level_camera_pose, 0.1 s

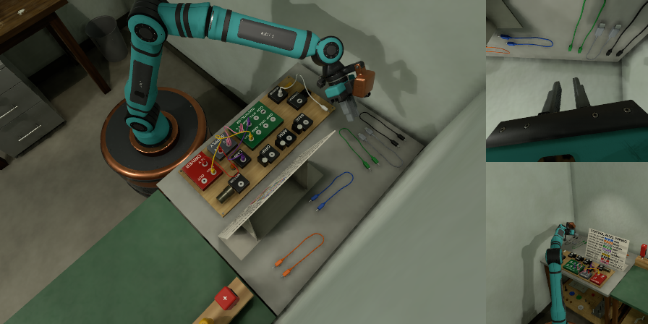R 303 860 566, 42 63 -66, 66 29 69, 23. Camera 1019, -6 90 43, 100 7 0
R576715391542563434566529569023

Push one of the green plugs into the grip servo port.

R579717387541562433577515562023
